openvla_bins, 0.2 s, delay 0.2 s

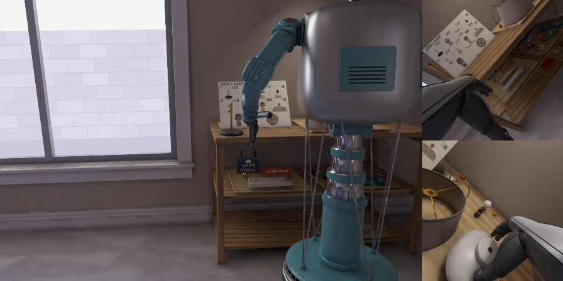R 825 -201 1829, 2 98 22, -5 -22 98, 78, tips 15 0 125, 21 93 126, 4 93 126. L 196 10 1533, 2 98 22, -12 22 -97, 96, tips 15 12 123, 21 -106 124, 4 -106 125. Base. Camera 1097, -2 -98 -22

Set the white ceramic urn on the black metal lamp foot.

128 128 128 128 128 128 178 128 129 128 128 126 128 128 126 128 128 128 128 128 128 128 255 128 128 128 128 128 128 128 128 128 128 128 128
